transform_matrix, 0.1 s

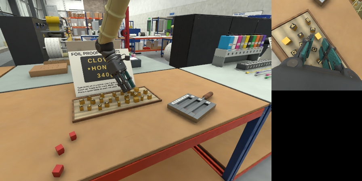R 729 -231 939, -49 -24 -84, -45 89 0, 28. Base. Camera 225 105 1210, 72 -55 -43, -61 -80 0
matrix: -0.748 -0.449 -0.490 0.729 -0.376 0.894 -0.244 -0.231 0.547 0.001 -0.837 0.939; gripper: 0.028
base: 0.000 0.000 0.000

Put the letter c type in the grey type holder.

matrix: -0.748 -0.449 -0.489 0.728 -0.376 0.894 -0.244 -0.231 0.547 0.001 -0.837 0.937
